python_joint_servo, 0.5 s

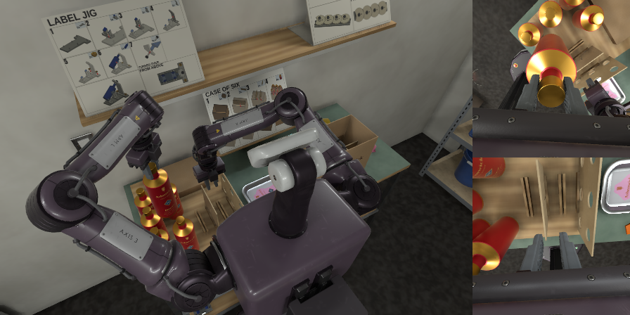R joints 110 2 -119 83 -64 23 -9, 496 25 278, 0 0 -100, 0 -100 0, 22. L joints 151 32 -133 101 -79 46 9, 468 214 508, 0 0 -100, 70 -71 0, 31. Torso joints 921. Base. Camera -182 221 1214, 61 -27 -75, -45 -89 -4
right.servo_j([1.918, 0.028, -2.075, 1.446, -1.121, 0.397, -0.154])
right.gripper.move(0.022)
left.servo_j([2.635, 0.562, -2.322, 1.764, -1.378, 0.809, 0.149])
left.gripper.move(0.031)
torso.move(0.921)
base.move(0.000, 0.000, 0.000)

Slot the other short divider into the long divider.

right.servo_j([1.802, -0.046, -2.115, 1.346, -1.067, 0.339, -0.149])
left.servo_j([2.646, 0.572, -2.324, 1.775, -1.385, 0.809, 0.145])
left.gripper.move(0.000)
